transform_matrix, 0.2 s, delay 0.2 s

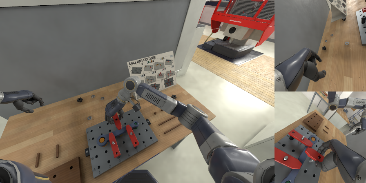R 390 118 975, 0 0 -100, -44 90 0, 25, tips 15 26 124, 24 66 125, 7 66 126, -10 42 56, -22 41 51. L 430 545 1034, 0 0 -100, -90 43 0, 20, tips 15 -22 124, 15 -71 126, 6 -43 74, -10 -40 66, -21 -39 59. Base. Head 0 46. Camera 115 3 1481, 70 0 -72, 0 -100 0
right matrix: -0.898 -0.440 -0.001 0.390 -0.440 0.898 -0.001 0.118 0.001 0.000 -1.000 0.975; gripper: 0.025; thumb: 0.015 0.026 0.124; index: 0.024 0.066 0.125; middle: 0.007 0.066 0.126; ring: -0.010 0.042 0.056; little: -0.022 0.041 0.051
left matrix: -0.432 -0.902 0.004 0.430 -0.902 0.432 -0.001 0.545 -0.001 -0.004 -1.000 1.034; gripper: 0.020; thumb: 0.015 -0.022 0.124; index: 0.015 -0.071 0.126; middle: 0.006 -0.043 0.074; ring: -0.010 -0.040 0.066; little: -0.021 -0.039 0.059
base: 0.000 0.000 0.000
head: -0.003 0.798

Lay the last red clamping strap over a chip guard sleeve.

right matrix: -0.889 -0.458 0.002 0.390 -0.458 0.889 0.001 0.119 -0.002 0.000 -1.000 0.974; gripper: 0.010; thumb: 0.017 0.047 0.118; index: 0.023 0.057 0.122; middle: 0.006 0.054 0.121; ring: -0.011 0.042 0.057
left matrix: -0.432 -0.902 0.004 0.430 -0.902 0.432 -0.001 0.544 -0.001 -0.004 -1.000 1.034; little: -0.022 -0.039 0.059
